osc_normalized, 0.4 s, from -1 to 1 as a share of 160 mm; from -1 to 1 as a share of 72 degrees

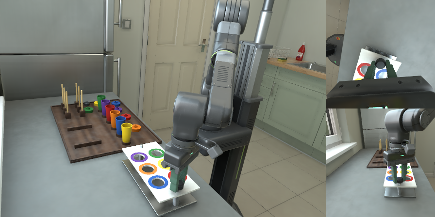R 500 381 83, 0 0 -100, 90 44 0, 29. Base. Camera 836 800 523, -49 -78 -39, -86 50 9

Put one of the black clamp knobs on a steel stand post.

[-0.001, -0.001, -0.017, 0.000, 0.000, 0.000, 1.00, 0.000, 0.000, 0.000]
